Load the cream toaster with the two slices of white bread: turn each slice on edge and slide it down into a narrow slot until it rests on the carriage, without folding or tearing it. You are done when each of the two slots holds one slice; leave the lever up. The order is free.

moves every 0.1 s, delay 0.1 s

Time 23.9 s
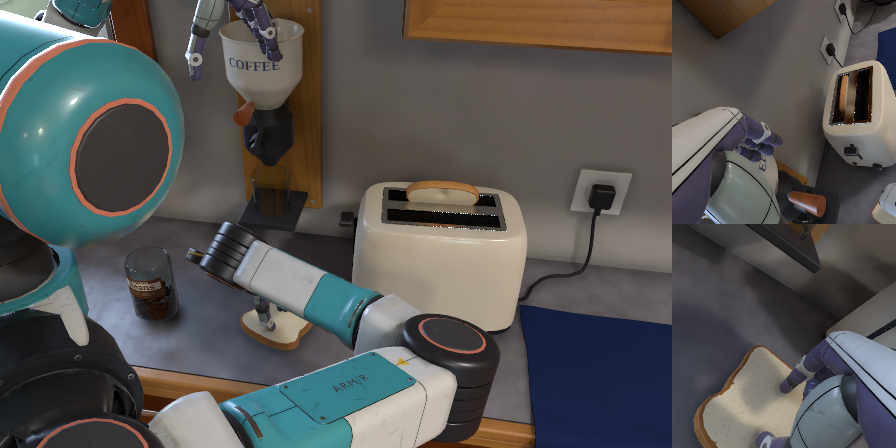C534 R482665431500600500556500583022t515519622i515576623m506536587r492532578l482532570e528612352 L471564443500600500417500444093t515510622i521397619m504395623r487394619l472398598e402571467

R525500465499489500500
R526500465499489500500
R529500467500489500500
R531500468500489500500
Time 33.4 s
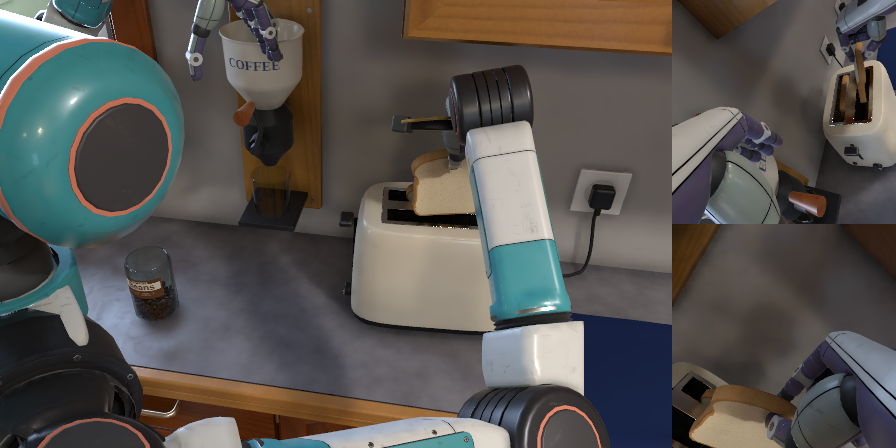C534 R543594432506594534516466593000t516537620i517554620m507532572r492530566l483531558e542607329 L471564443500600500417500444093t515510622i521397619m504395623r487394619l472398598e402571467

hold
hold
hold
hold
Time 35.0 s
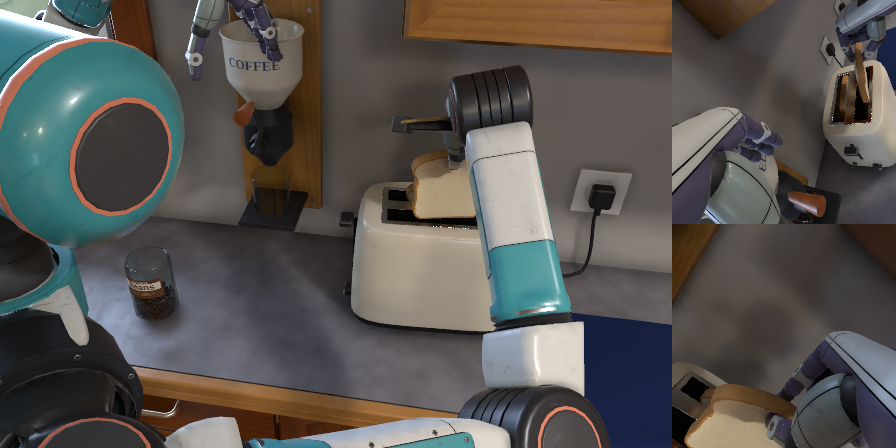C534 R543594432506594534516466593000t516537620i517554620m507532572r492530566l483531558e542607329 L471564443500600500417500444093t515510622i521397619m504395623r487394619l472398598e402571467

hold
R500500501500502500500
R500501503500503500500
R500505504500504500500
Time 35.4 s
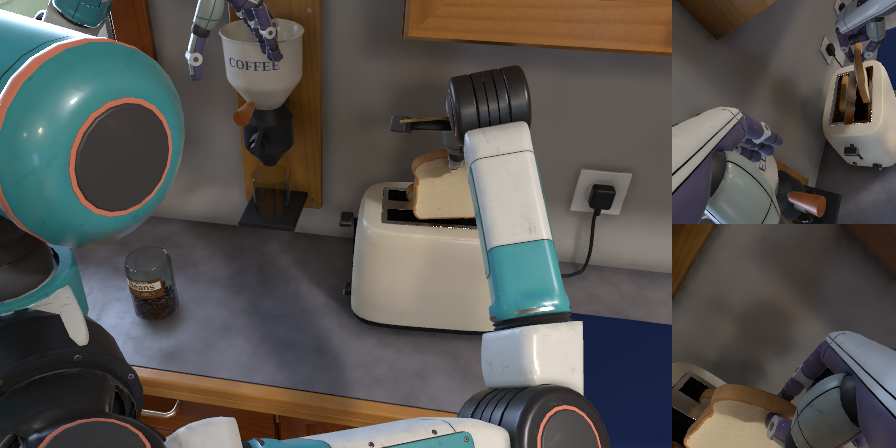C534 R544594433506594534518466592000t516537620i517554620m507532572r492530566l483531558e542607329 L471564443500600500417500444093t515510622i521397619m504395623r487394619l472398598e402571467

R501511505500505500500
R501516504497503500500
R501519502495501501500e497506504
R501518502493500501500
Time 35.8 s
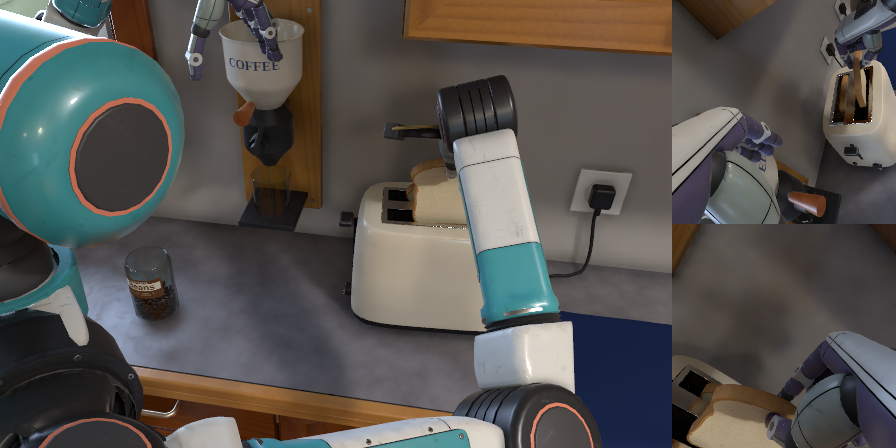C534 R544599435508595530522469592000t516537620i517554620m507532572r492530566l483531558e541608330 L471564443500600500417500444093t515510622i521397619m504395623r487394619l472398598e402571467

R500515503492500501500
R500512503492500502500
R500513502492500502500
R500512502492500502500
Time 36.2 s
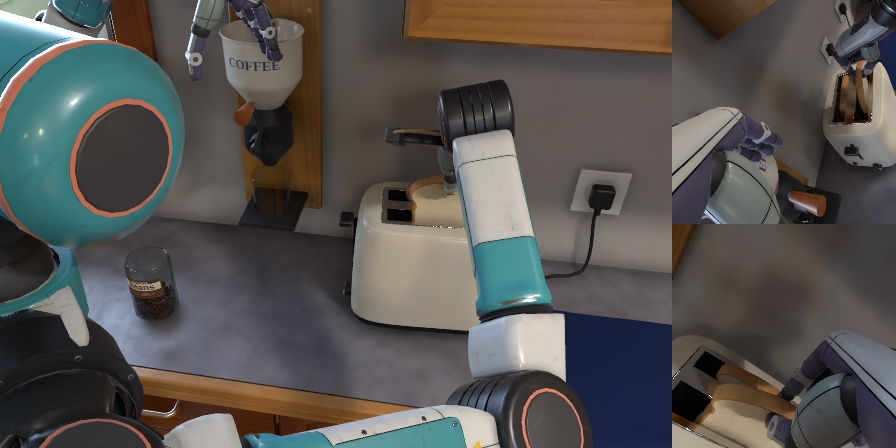C534 R544607436505598519523480595000t516537620i517554620m507532572r492530566l483531558e540608333 L471564443500600500417500444093t515510622i521397619m504395623r487394619l472398598e402571467

R500512503493500502500
R500512503493500501500
R500510502493500501500
R500507501495500501500e501490503
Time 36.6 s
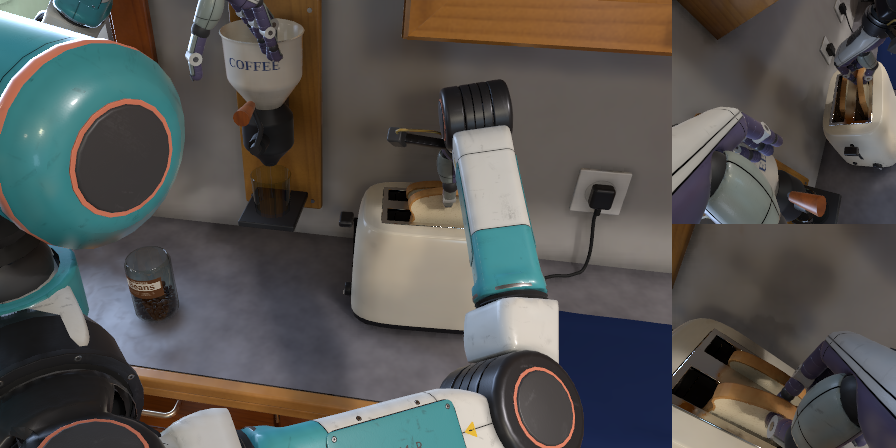C534 R544612436502600508524492597000t516537620i517554620m507532572r492530566l483531558e539606337 L471564443500600500417500444093t515510622i521397619m504395623r487394619l472398598e402571467

R500505501497500501500e502491500
Re501495500
hold
hold
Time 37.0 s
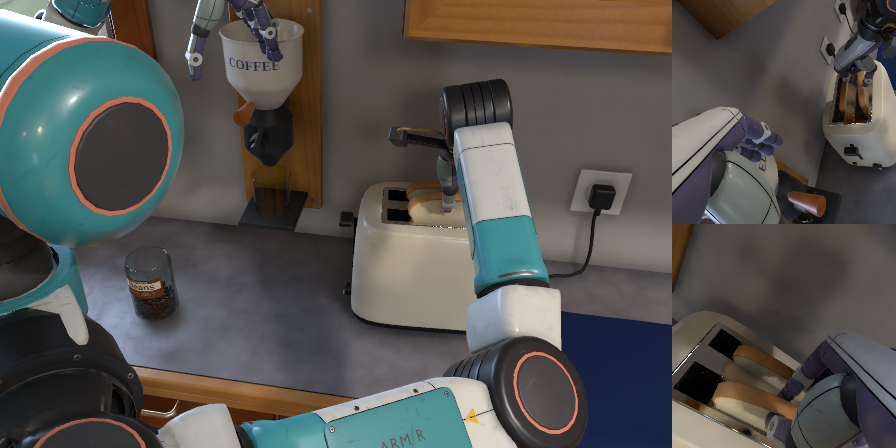C534 R545614437501600504524496597000t516537620i517554620m507532572r492530566l483531558e539603337 L471564443500600500417500444093t515510622i521397619m504395623r487394619l472398598e402571467

hold
hold
Rt500501500i500499500m500500501r500500499l501500502
Rt500493501i499508502m500501507r500500504l501500504
Rt499485502i498518503m500502511r500500505l500501507
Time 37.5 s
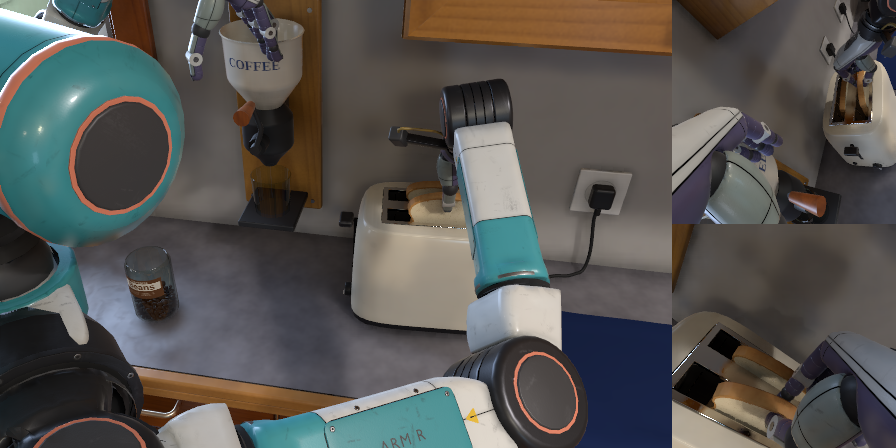C534 R545614437501600504524496597000t516537620i517554620m507532573r492530566l483531558e539603337 L471564443500600500417500444093t515510622i521397619m504395623r487394619l472398598e402571467

Rt499483501i498520502m499504512r499502510l499501510
hold
Rt500494500m500501503r499501506l500501506
Rm500500501
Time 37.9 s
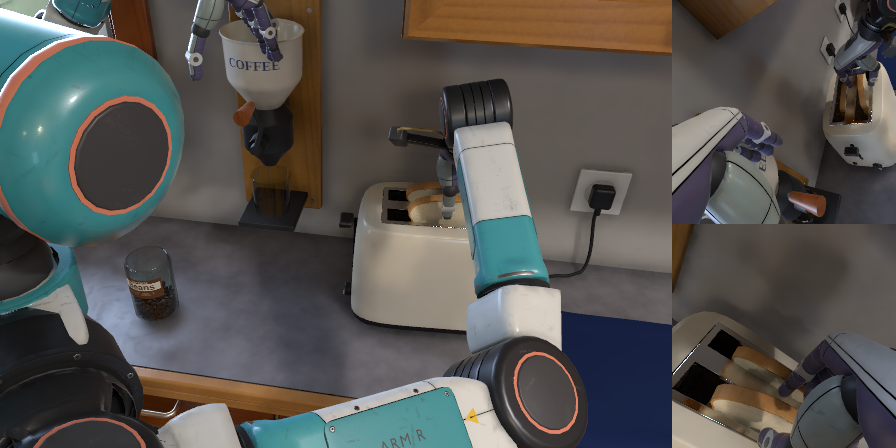C534 R545614437501600504524496597018t515521622i515574623m506536585r491531576l482531567e539603337 L471564443500600500417500444093t515510622i521397619m504395623r487394619l472398598e402571467

Rm500500501r500500501
Ri500501500l500501501
hold
hold
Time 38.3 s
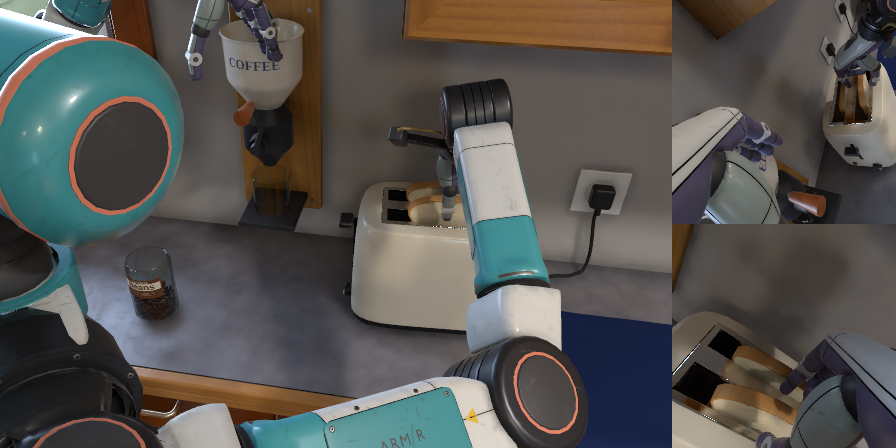C534 R545614437501600504524496597022t515519622i515575623m506536587r491531579l482532570e539603337 L471564443500600500417500444093t515510622i521397619m504395623r487394619l472398598e402571467

hold
R499498499
R499496499502500499500
R500492498505500499500
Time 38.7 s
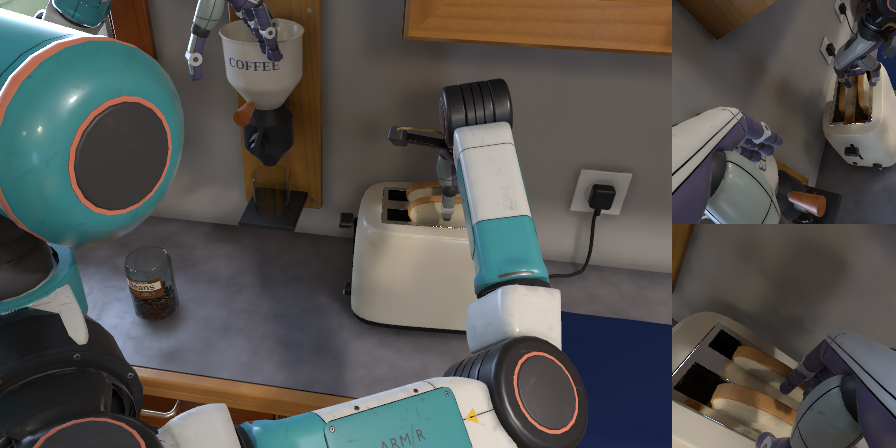C534 R544614437501600504524496597022t515519622i515576623m506536587r491531579l482532570e539603337 L471564443500600500417500444093t515510622i521397619m504395623r487394619l472398598e402571467

R500489497507500498500
R499484491509500498500
R497481482511500498500
R496482470510500498500
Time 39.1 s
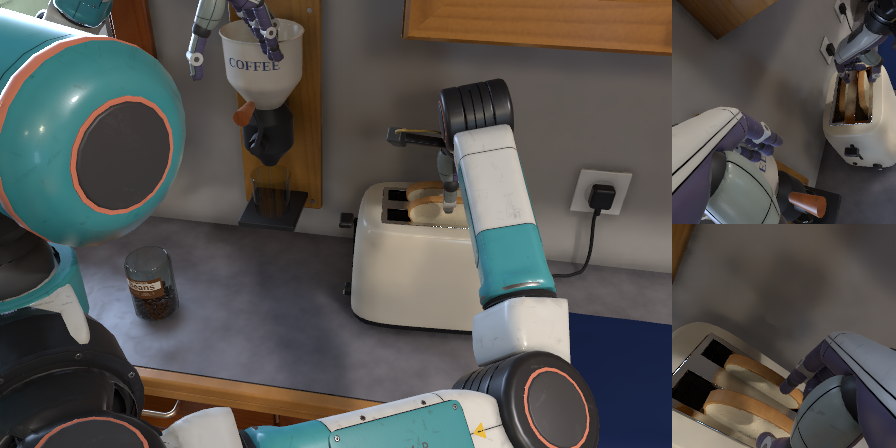C534 R545610436503599512523488596022t515519622i515576623m506536587r491531579l482532570e541604333 L471564443500600500417500444093t515510622i521397619m504395623r487394619l472398598e402571467

R496487459
R497493453
R496496453e506505465
R495497457498500500500
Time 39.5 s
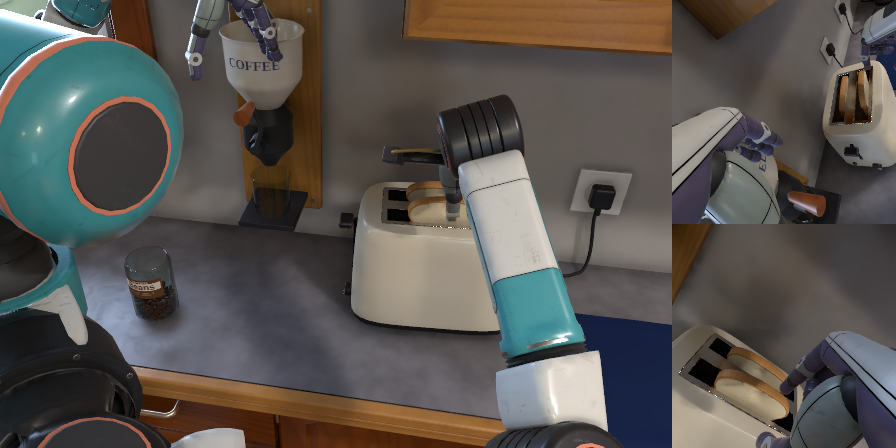C534 R542603419506597523523476594022t515519622i515576623m506536587r491531579l482532570e545607317 L471564443500600500417500444093t515510622i521397619m504395623r487394619l472398598e402571467

R496498464497500501500
R497498471
R497498479
R498499486
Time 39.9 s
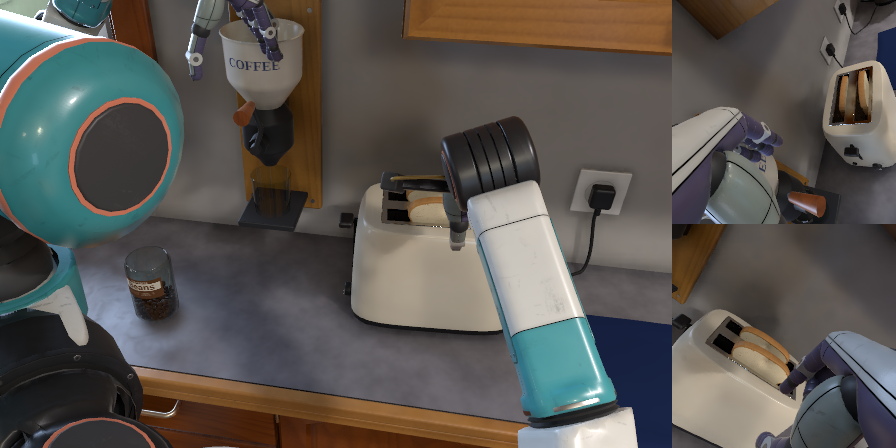C534 R540602403505598521523478595022t515519622i515576623m506536587r491531579l482532570e546608304 L471564443500600500417500444093t515510622i521397619m504395623r487394619l472398598e402571467

R499500494
R500500499499500500500
hold
hold
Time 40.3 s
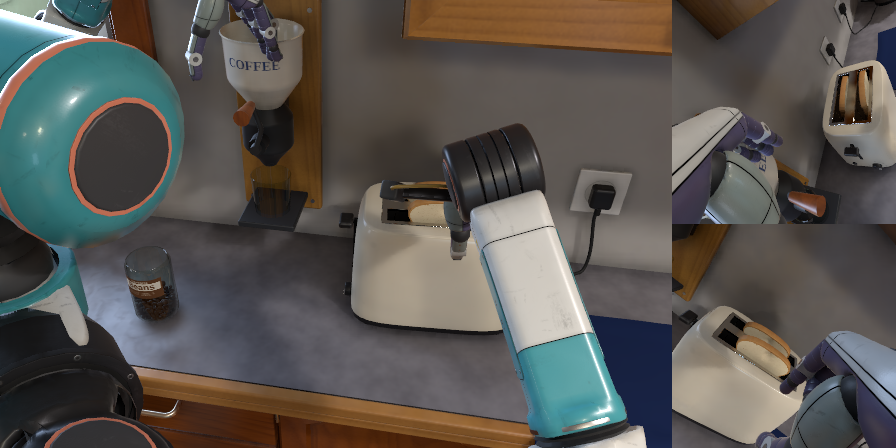C534 R540602400505598520523479595022t515519622i515576623m506536587r491531579l482532570e546608301 L471564443500600500417500444093t515510622i521397619m504395623r487394619l472398598e402571467

hold
hold
hold
hold
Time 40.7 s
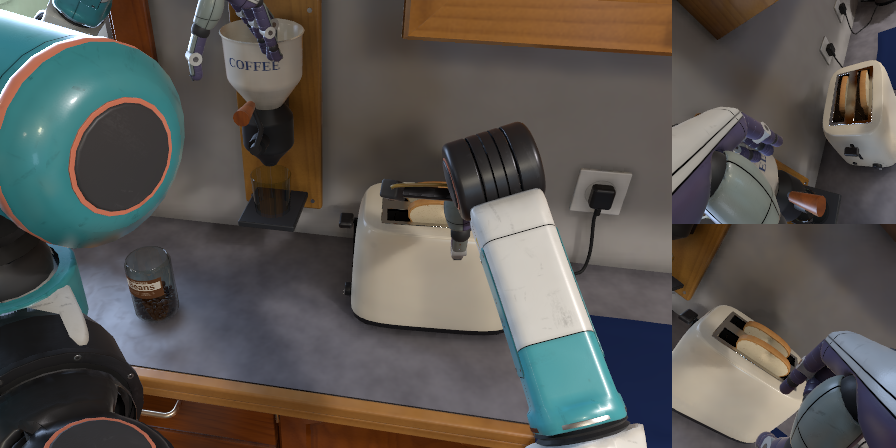C534 R540602400505598520523479595022t515519622i515576623m506536587r491531579l482532570e546608301 L471564443500600500417500444093t515510622i521397619m504395623r487394619l472398598e402571467

hold
hold
hold
hold
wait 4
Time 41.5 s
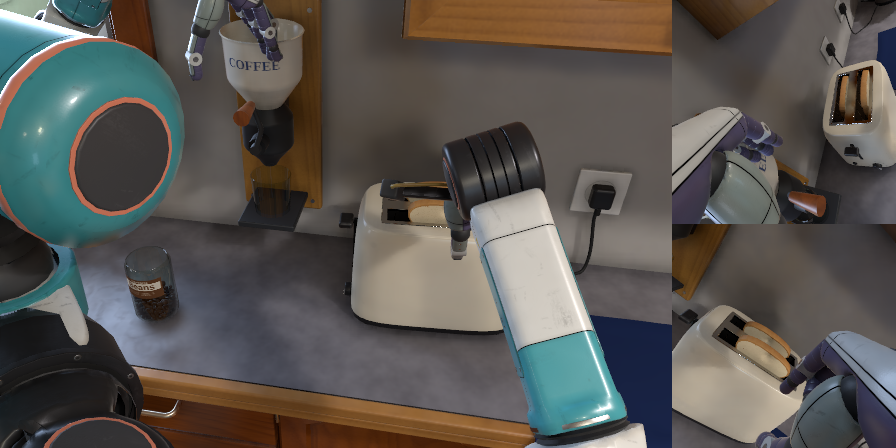C534 R540602400505598520523479595022t515519622i515576623m506536587r491531579l482532570e546608301 L471564443500600500417500444093t515510622i521397619m504395623r487394619l472398598e402571467

hold
hold
hold
hold
hold
R500500501
done
